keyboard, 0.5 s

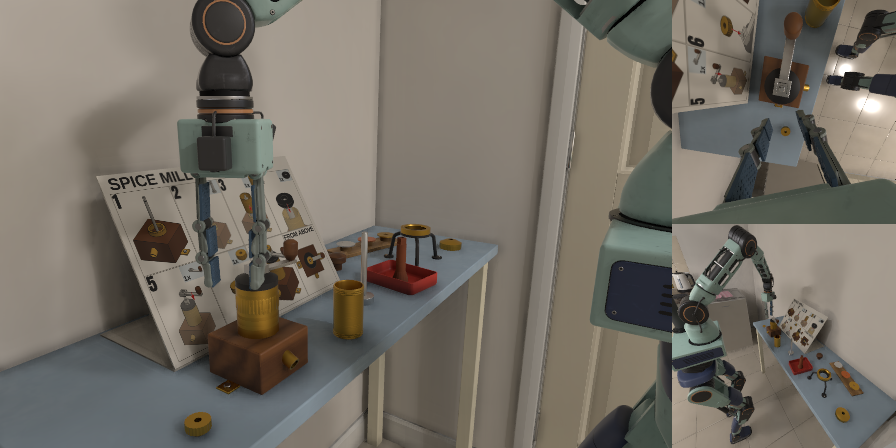R -126 190 549, 0 100 0, 99 0 -13, 44. Base. Camera 357, 0 23 97, 100 -1 0

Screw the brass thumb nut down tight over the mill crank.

> a24 f82 s65 q35
